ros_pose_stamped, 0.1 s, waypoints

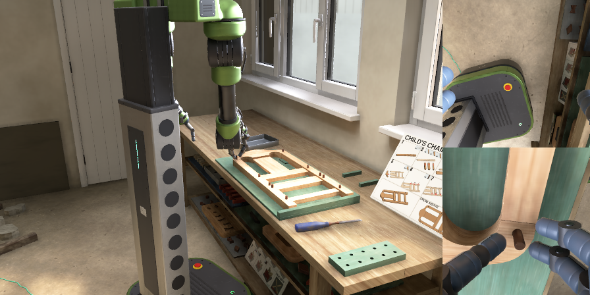R 441 148 58, -8 4 -100, -99 6 8, 22, tips 0 -18 145, 12 26 147, -12 18 147. L 276 401 114, -1 0 -100, 94 -35 -1, 111, tips 0 65 146, 12 -63 147, -12 -63 147. Base. Camera -853 -1361 774, 59 74 -32, 78 -63 -3
right_pose: {position: {x: 0.4413, y: 0.1485, z: 0.0577}, orientation: {x: 0.685, y: -0.727, z: -0.043, w: 0.014}}
right_gripper: {position: 0.0225}
right_thumb: {thumb_x: 0.0000, thumb_y: -0.0177, thumb_z: 0.1450}
right_index: {index_x: 0.0115, index_y: 0.0256, index_z: 0.1468}
right_middle: {middle_x: -0.0115, middle_y: 0.0182, middle_z: 0.1468}
left_pose: {position: {x: 0.2761, y: 0.4012, z: 0.1140}, orientation: {x: -0.823, y: -0.569, z: 0.001, w: 0.003}}
left_gripper: {position: 0.1110}
left_thumb: {thumb_x: 0.0000, thumb_y: 0.0649, thumb_z: 0.1456}
left_index: {index_x: 0.0115, index_y: -0.0631, index_z: 0.1467}
left_middle: {middle_x: -0.0115, middle_y: -0.0632, middle_z: 0.1468}
base: {forward: 0.0000, left: 0.0000, turn_left: 0.000}

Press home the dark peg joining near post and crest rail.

right_pose: {position: {x: 0.4280, y: 0.1534, z: 0.0709}, orientation: {x: 0.686, y: -0.728, z: -0.019, w: 0.009}}
right_gripper: {position: 0.0243}
right_thumb: {thumb_x: 0.0000, thumb_y: -0.0202, thumb_z: 0.1449}
right_index: {index_x: 0.0115, index_y: 0.0205, index_z: 0.1468}
right_middle: {middle_x: -0.0115, middle_y: 0.0200, middle_z: 0.1468}
left_pose: {position: {x: 0.2762, y: 0.4005, z: 0.1142}, orientation: {x: -0.823, y: -0.569, z: 0.001, w: 0.003}}
left_thumb: {thumb_x: 0.0000, thumb_y: 0.0649, thumb_z: 0.1457}
left_index: {index_x: 0.0115, index_y: -0.0633, index_z: 0.1470}
left_middle: {middle_x: -0.0115, middle_y: -0.0629, middle_z: 0.1465}
base: {forward: 0.0001, left: 0.0001, turn_left: 0.000}
